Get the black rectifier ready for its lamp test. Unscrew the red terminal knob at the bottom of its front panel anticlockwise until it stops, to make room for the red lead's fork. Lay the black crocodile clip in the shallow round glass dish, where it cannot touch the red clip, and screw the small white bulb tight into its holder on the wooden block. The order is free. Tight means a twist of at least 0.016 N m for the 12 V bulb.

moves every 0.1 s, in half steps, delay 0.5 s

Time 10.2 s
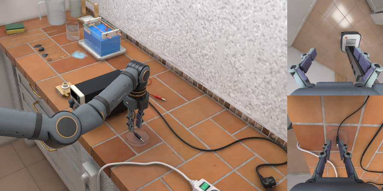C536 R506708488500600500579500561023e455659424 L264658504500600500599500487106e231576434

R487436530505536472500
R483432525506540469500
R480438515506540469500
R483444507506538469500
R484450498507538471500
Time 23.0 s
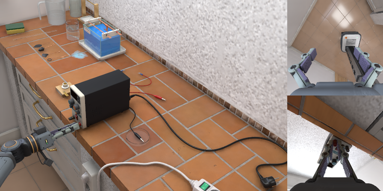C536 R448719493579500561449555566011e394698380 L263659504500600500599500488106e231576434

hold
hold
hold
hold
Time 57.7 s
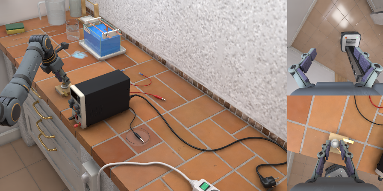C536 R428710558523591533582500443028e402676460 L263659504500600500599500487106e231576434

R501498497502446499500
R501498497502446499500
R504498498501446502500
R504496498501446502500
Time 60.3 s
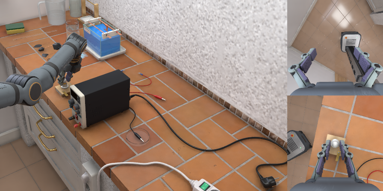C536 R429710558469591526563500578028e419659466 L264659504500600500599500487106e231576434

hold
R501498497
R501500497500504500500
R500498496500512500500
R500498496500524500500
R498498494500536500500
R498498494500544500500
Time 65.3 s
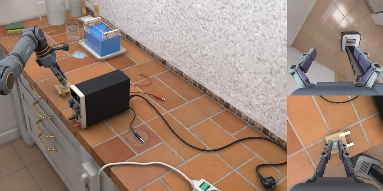C536 R427711559540591507519499402017e396656474 L263659504500600500599500487106e231576434

hold
hold
hold
R500498496502496499500
R500498496502488499500
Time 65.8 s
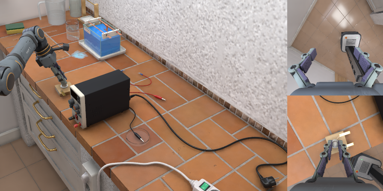C536 R427711559540591507519499402017e396656473 L263659505500600500599500488106e231576434

R500498496500478500500
R502498495500466500500
R501498493500456500500
R501498493500450500500
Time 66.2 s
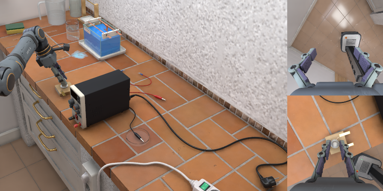C536 R427711559539592507519500402028e397656473 L263659504500600500599500487106e231576434

R501498493500448500500
R501498493500448500500
R504500494500448500500
R504498494500448500500
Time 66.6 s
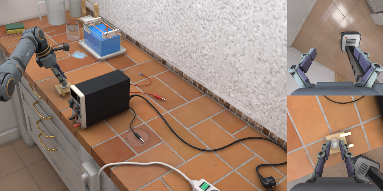C536 R427711559539591511528500404028e397661471 L263659504500600500599500487106e231576434

R504498494500448500500
R504498494500448500500
R505498496500448500500
R503498497500448500500
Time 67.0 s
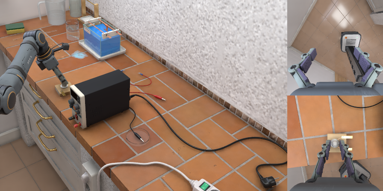C536 R427711558534592521553500415028e398670466 L263659504500600500599500487106e231576434

R503498497502448499500
R501500497502448499500
R503498497500448500500
R504498498500448500500
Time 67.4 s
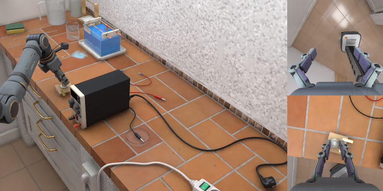C536 R427711558527592530574500433028e400675462 L263659504500600500599500487106e231576434

R504498498500448500500
R504498498501448502500
R503498497501446502500
R503496497501446502500
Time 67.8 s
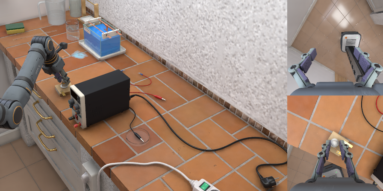C536 R427711558518591536590500456028e404678459 L263659504500600500599500487106e231576434

R501496497500448500500
R501496497500448500500
R501498497500448500500
R504498498500448500500
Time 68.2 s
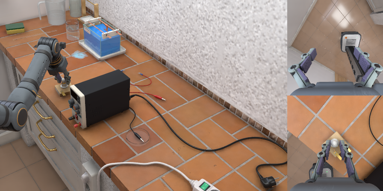C536 R428711558507591540598500482028e408678457 L263659504500600500599500487106e231576434

R504498498500448500500
R502498499501448502500
R501498497501448502500
R501498497501448502500
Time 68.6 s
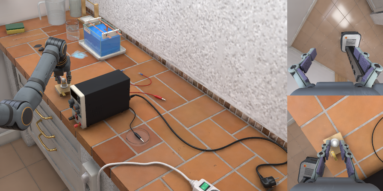C536 R428711558496592540599500511028e412676457 L264659504500600500599500487106e231576434

R499496498500448500500
R500494500502448499500
R501496497502452499500
R501496497500460500500
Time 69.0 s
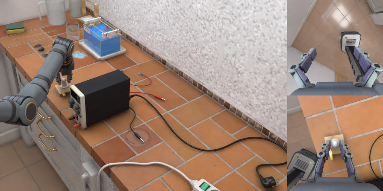C536 R428711558485592537593500538028e415672459 L264659504500600500599500487106e231576434

R501496497500470500500
hold
hold
hold
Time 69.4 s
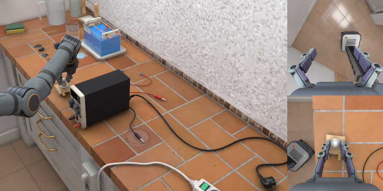C536 R428711558475591531578500562028e417666463 L264659504500600500599500487106e231576434

hold
hold
R500498496500500500488
hold
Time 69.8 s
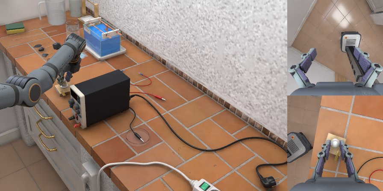C536 R428711558469591526565500576028e418659466 L264659504500600500599500487106e231576434

hold
hold
hold
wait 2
R499500498
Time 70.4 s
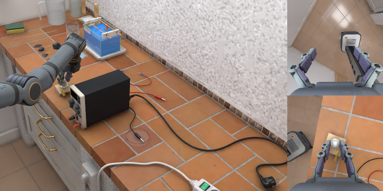C536 R428711558469591526564500576027e418659467 L264659504500600500599500487106e231576434

R501504497500502500500
R501504497500508500500
R501504497500514500500
R500504496500524500500
R500502496500534500500
R500502496500540500500
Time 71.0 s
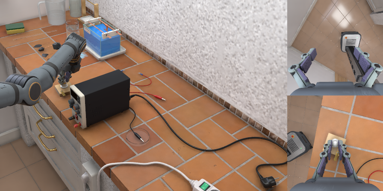C536 R428711558469591526564500576018e418659467 L264659504500600500599500487106e231576434

R500502496500542500500
R500500496500536500500
R498502496500530500500
hold
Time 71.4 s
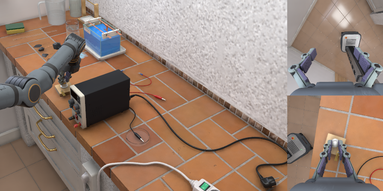C536 R428711558470591528569500573018e418661466 L263659504500600500599500487106e231576434

hold
R500500496500504500500
hold
hold
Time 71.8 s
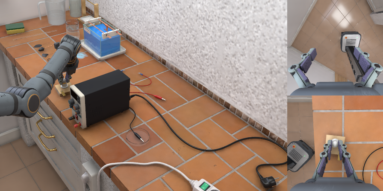C536 R428711558477591533582500557018e417668462 L263659504500600500599500488106e231576434

hold
R500500496500508500500
R498500496500516500500
R498502496500528500500
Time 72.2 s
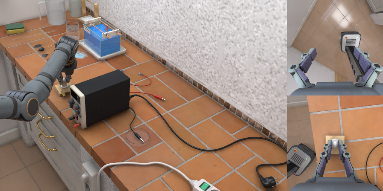C536 R428711558480591535587500550018e417670460 L263659504500600500599500487106e231576434

R498502496500538500500
R498502496500544500500
R498502494500548500500
R497502497500548500500
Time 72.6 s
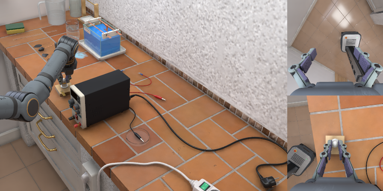C536 R428711558480591535587500549018e417670460 L263659504500600500599500487106e231576434

R497502497500548500500
R497502497499548503500
R497502497499548503500
R498502496499548503500
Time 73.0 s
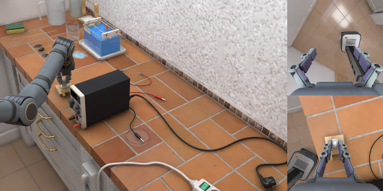C536 R428711558486591539594500534018e415673458 L264659504500600500599500487106e231576434

R498502496500548500500
R498502496500550500500
R498502496500548500500
R498500496500542500500
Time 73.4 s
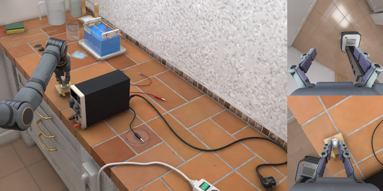C536 R428711558497591541600499509018e412677457 L263659504500600500599500487106e231576434

R498500496501534502500
hold
hold
R499500498498504501500
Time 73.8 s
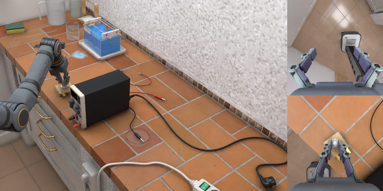C536 R428711558507591540599500483018e408678457 L263659504500600500599500488106e231576434

hold
hold
hold
R501500497500508500500
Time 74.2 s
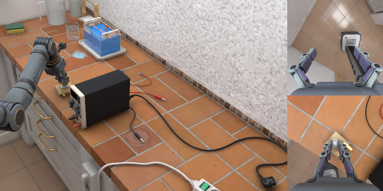C536 R427711557515591538593500464018e405678457 L263659504500600500599500487106e231576434

R501500497500518500500
R501502497500530500500
R501502497500540500500
R501502497500548500500
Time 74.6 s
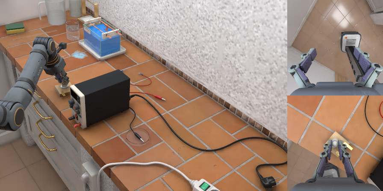C536 R427711557516591538593500462018e405678458 L264659504500600500599500487106e231576434

R501502497500552500500
R499502498501554502500
R499502498501554502500
R499502498501554502500
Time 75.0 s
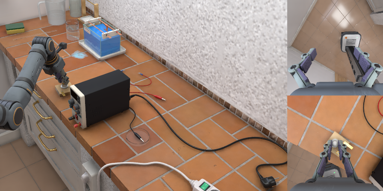C536 R427711557518591536590500456018e404678458 L263659504500600500599500488106e231576434

R499502498500552500500
R499502498500552500500
R501502497500552500500
R501502497501554502500
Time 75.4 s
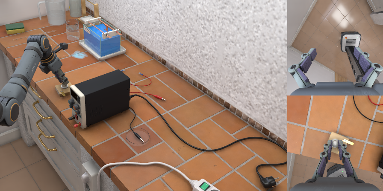C536 R427711558527591531575500434018e400675461 L263659504500600500599500487106e231576434

R502502499501552502500
R502502499501546502500
R500500500501536502500
R499500498501524502500
